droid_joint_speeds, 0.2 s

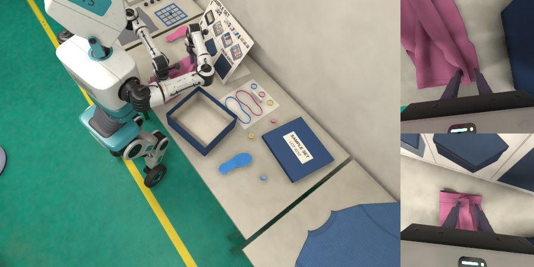R joints 84 23 -88 78 -96 88 -112, 532 -114 26, 0 0 -100, -24 -97 0, 41. L joints 89 -13 -97 97 88 -83 96, 263 -135 25, 0 0 -100, -25 -97 0, 41. Torso joints 305. Base. Camera -246 -801 1214, 34 27 -90, 65 -76 1

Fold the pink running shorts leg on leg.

[0.02, 0.06, 0.01, 0.06, 0.01, 0.02, 0.00, 0.57, 0.01, -0.07, 0.03, -0.08, 0.03, -0.04, 0.00, 0.57, 0.000, 0.000, 0.000, 0.00]
